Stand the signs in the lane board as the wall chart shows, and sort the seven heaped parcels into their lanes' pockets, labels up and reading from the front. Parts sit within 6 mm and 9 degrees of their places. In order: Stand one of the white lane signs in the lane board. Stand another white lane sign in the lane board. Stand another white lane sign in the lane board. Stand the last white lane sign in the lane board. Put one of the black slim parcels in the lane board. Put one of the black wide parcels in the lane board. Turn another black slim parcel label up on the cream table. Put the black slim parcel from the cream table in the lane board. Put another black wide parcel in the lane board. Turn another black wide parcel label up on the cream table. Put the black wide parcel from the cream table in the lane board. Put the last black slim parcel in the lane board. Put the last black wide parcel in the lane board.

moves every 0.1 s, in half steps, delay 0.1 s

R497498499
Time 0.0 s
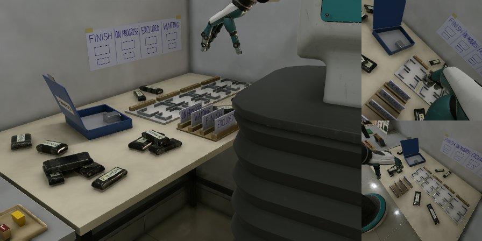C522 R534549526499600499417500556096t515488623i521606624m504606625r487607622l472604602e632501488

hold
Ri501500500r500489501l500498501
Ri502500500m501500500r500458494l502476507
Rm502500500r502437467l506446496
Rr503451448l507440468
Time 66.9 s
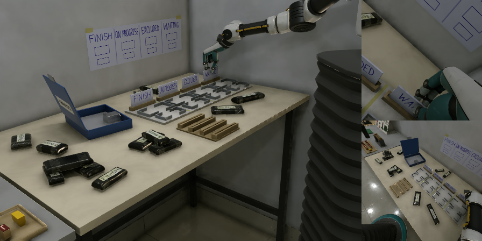C522 R536600666494600501418494556000t515539624i524552625m505550625r489543556l478542551e616534597

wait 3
Rt499513496i498494498m500493497
Rt500504499i499498500m500498499
Rt500499500i500501500m500501500
Rt500497500i501503500m500503500
Rt500495500i501506500m500505500
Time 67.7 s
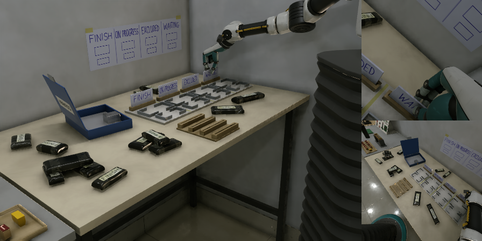C522 R536600666494600501418494556000t515537624i523553625m505551625r489543556l478542551e616535597

R501496496t500489500i501512500m500515500r500498504l501498503
Rt500492500i500510500m501513500r500499503l500499503
Rt500496500r500498507l501498505
Rm501502500l500499503
Rr500500504l500500503
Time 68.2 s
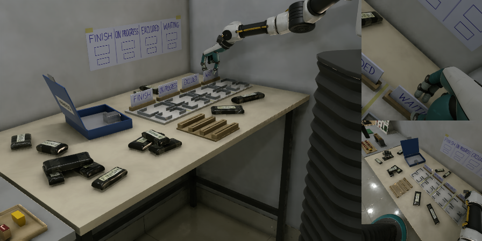C522 R536600666494600501418494556023t515527624i524565625m505566625r490541560l478540555e616535596

Rr500500502l500500502
Rr500500502
Rl500500501
Rm501500500l500500501
hold
Rl501499501
R503488495500502500500
R500474494501506497500
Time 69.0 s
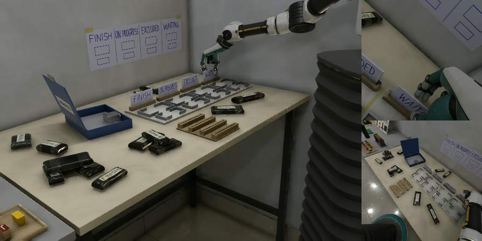C522 R536600666494600501418494556023t515527624i524566625m507566625r490540566l479539559e616535596

R498458488501512497500
R493446477501514497500
R482450455501508497500
R468468430501494497500
R458486411499482498500
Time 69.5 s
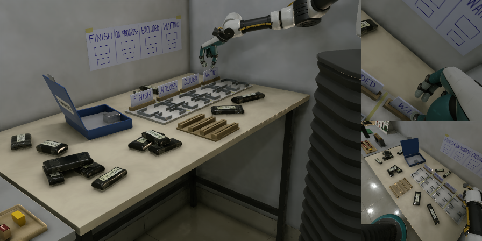C522 R533591660496600503422495562023t515528624i524566625m507566625r490540566l479539559e621530600

R452492406500478500500
R451492402500476500500
R453492402500476500500
R455492401499476498500
R455494401499476498500
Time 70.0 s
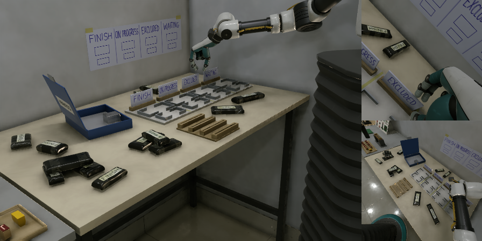C522 R522590638496600502412495547023t515528624i524566625m507566625r490540566l479539559e622534598

R456496398499476498500t500487500i500513500m500513500
R458496398500474500500t500485500i500515500m500515500
R460496399500476500500
R460496399500476500500
R460498399497476499500
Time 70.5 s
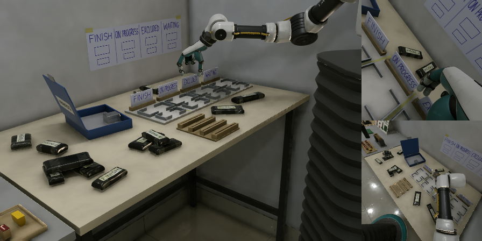C522 R512590615496600502404496528052t515514624i524580625m507580625r490540566l479539559e616545590

R462498399499476498500
R465498400499476498500
R465496400500476500500
R467496399500476500500
R469496399500476500500
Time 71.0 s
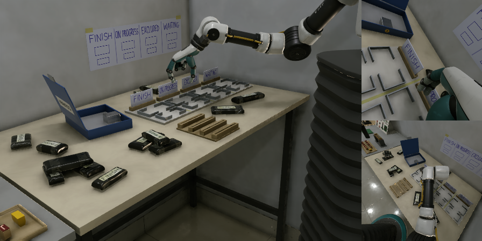C522 R503590591497600501400497509053t515513624i524581625m507581625r490540566l479539559e607555577

R470498396500474500500
R470498396499476498500
R471500394499476498500
R471500394499476498500
R473502393500476500500
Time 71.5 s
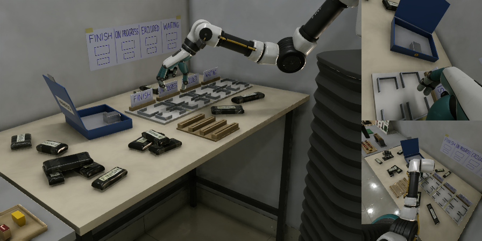C522 R495590567498600500401498489053t515513624i524581625m507581625r490540566l479539559e597562560

R476500394500476500500
R480502395500476500500
R480500395500476500500
R481500393499476498500
R482500395499476498500
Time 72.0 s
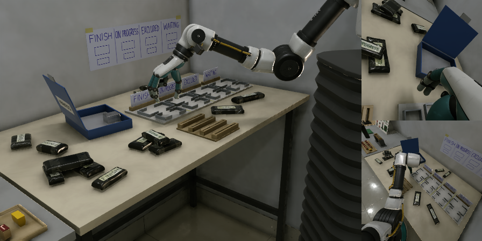C522 R489591542499600500405499469053t515513624i524581625m507581625r490540566l479539559e589564541

R484500394500476500500
R484502394500476500500
R485502392500476500500
R486502393500476500500
R489504397500476500500
